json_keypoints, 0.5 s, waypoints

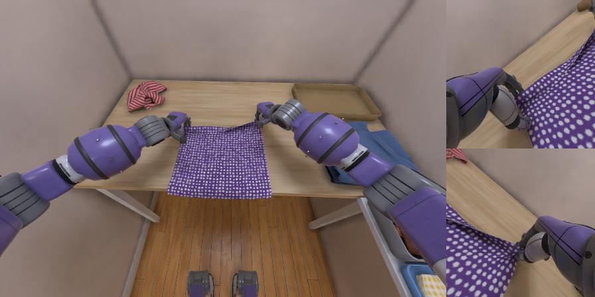R 638 -152 831, 20 4 -98, 96 17 21, 0, tips 13 42 125, 24 49 125, 5 52 127, -10 43 55. L 588 157 828, 24 -4 -97, -96 16 -24, 54, tips 15 -12 124, 24 -81 125, 6 -82 125, -10 -40 66. Base. Head 0 54. Camera 154 0 1317, 58 0 -81, 0 -100 0
{"right": {"points": [613.3, -155.9, 947.9, 628.3, -153.3, 828.4, 647.5, -149.8, 832.6], "thumb": [13.5, 41.7, 125.1], "index": [24.2, 49.4, 125.5], "middle": [5.2, 52.3, 126.5], "ring": [-10.0, 42.8, 55.5]}, "left": {"points": [559.2, 161.9, 944.0, 552.2, 163.0, 818.7, 623.0, 151.2, 836.5], "thumb": [14.6, -12.4, 124.2], "index": [24.0, -81.0, 125.3], "middle": [6.4, -81.9, 125.0], "ring": [-9.9, -39.7, 66.3]}, "base": [0.0, 0.0, 0.000], "head": [0.001, 0.951]}

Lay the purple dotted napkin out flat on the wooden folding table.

{"right": {"points": [613.7, -156.7, 946.9, 628.6, -154.1, 827.4, 647.9, -150.6, 831.6], "thumb": [17.3, 61.9, 117.7], "index": [20.6, 38.9, 121.5], "middle": [5.1, 41.3, 120.5], "ring": [-10.0, 42.8, 55.4]}, "left": {"points": [551.0, 159.4, 938.0, 573.3, 156.5, 817.1, 621.9, 149.8, 838.0], "thumb": [14.7, -22.3, 124.1], "index": [24.0, -69.8, 125.3], "middle": [6.4, -71.5, 124.5], "ring": [-9.9, -39.7, 66.4]}, "base": [-0.8, 0.0, 0.000]}
